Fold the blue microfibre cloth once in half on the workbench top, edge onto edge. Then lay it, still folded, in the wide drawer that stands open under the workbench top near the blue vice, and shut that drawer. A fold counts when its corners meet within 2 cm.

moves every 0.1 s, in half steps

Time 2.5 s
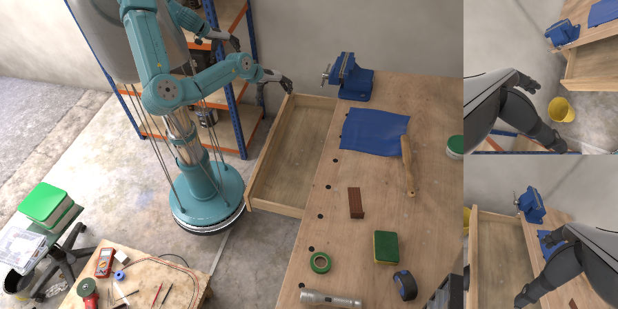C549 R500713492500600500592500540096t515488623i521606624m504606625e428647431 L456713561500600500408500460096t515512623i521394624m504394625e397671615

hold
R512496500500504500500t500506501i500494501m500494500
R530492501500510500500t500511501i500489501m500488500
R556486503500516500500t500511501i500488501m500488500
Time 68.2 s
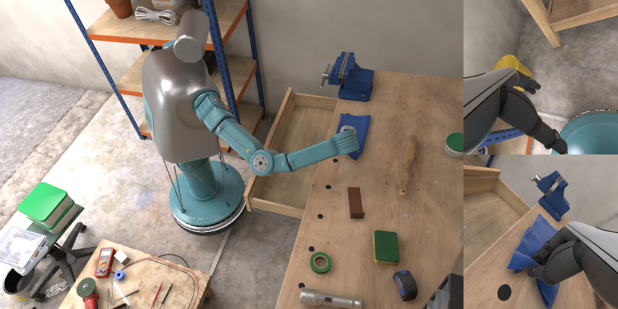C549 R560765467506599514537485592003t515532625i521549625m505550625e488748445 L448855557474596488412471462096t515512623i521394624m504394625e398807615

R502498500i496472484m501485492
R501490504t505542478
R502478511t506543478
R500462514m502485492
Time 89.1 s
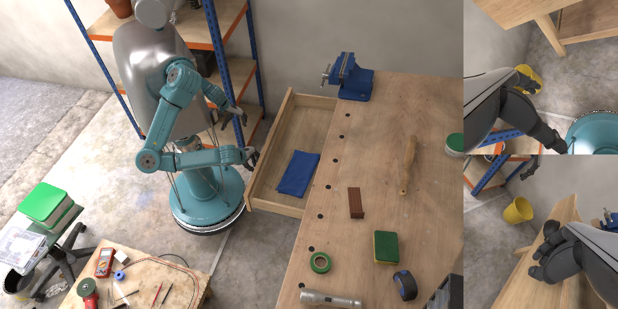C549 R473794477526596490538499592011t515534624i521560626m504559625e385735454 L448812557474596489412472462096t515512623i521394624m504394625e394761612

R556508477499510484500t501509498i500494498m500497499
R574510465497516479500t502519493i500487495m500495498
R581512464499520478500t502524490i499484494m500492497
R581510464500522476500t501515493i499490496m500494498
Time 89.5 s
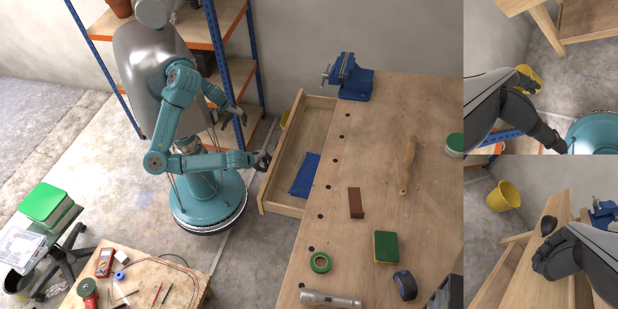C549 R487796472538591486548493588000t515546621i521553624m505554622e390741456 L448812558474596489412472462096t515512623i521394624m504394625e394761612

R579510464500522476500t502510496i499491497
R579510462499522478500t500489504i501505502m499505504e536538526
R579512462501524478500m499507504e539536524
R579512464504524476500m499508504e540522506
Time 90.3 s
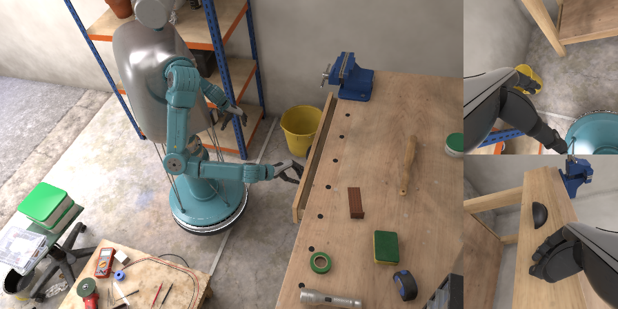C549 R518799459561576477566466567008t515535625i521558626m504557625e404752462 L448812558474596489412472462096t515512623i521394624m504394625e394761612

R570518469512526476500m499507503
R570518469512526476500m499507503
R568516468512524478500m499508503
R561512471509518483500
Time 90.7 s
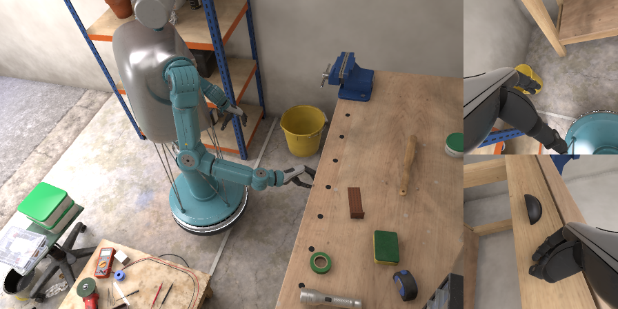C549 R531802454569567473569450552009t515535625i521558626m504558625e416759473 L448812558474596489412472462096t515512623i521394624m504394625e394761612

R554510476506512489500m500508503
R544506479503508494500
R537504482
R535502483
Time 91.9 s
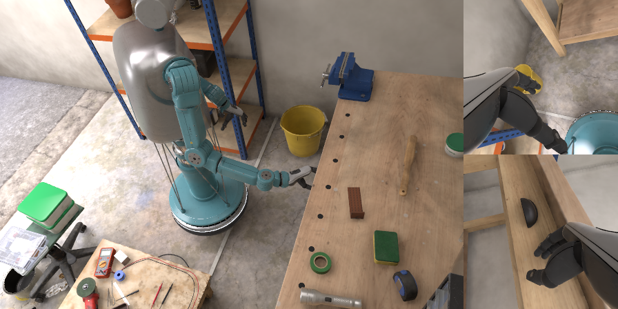C549 R533800452570565470569446548038t515523625i521571626m504581627e422761477 L448812557474596489412472462096t515512623i521394624m504394625e394761612

R416478533m500503498
R420478530m500497499
R437480525e433486514
R459486518e456488509
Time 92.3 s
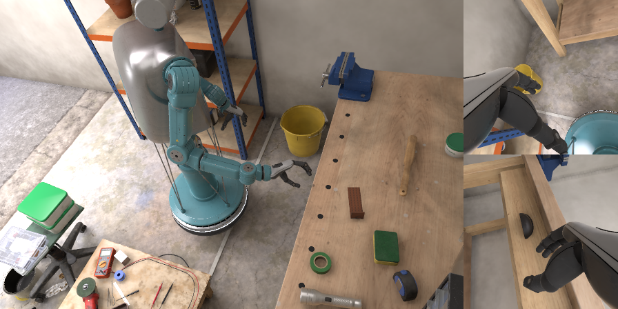C549 R518796458570565470569446548050t515515625i521579626m504580626e404758480 L448812557474596489412472462096t515512623i521394624m504394625e394761612

R480494509e479494507
Re493500505
R500500500
hold
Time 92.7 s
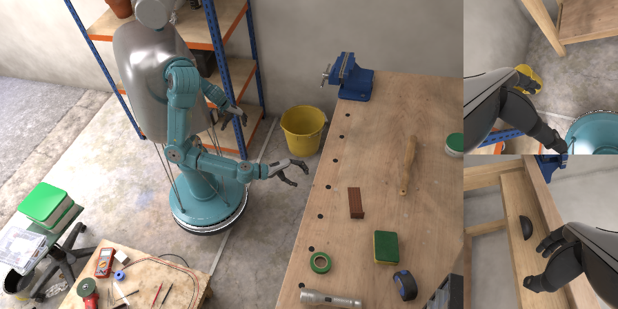C549 R517795459570565471569446548050t515515625i521579626m504579626e402758481 L448812557474596489412472462096t515512623i521394624m504394625e394761612

hold
hold
hold
hold
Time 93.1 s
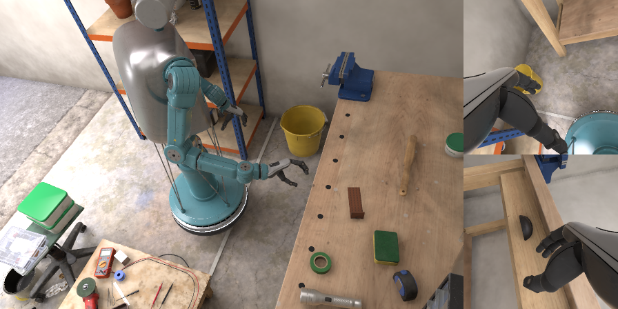C549 R517795459570565471569446548050t515515625i521579626m504579626e402758481 L448812557474596489412472462096t515512623i521394624m504394625e394761612

hold
hold
hold
hold
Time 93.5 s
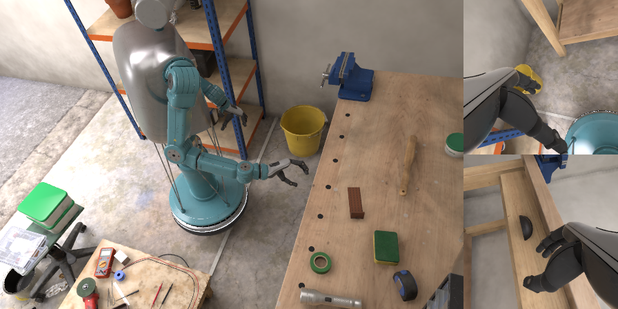C549 R517795459570565471569446548050t515515625i521579626m504579626e402758481 L448812557474596489412472462096t515512623i521394624m504394625e394761612

done
